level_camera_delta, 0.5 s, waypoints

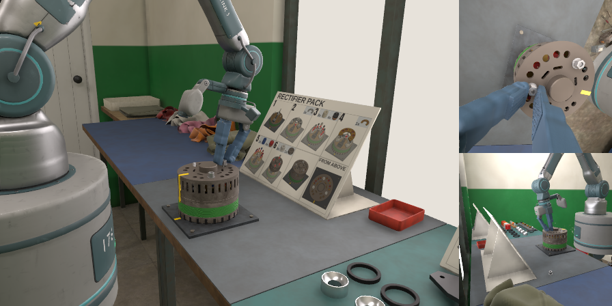R -23 265 875, -22 97 -12, -84 -25 -48, 12. Camera 399, 0 27 96, 100 0 0

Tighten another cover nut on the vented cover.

R500500502500531500497
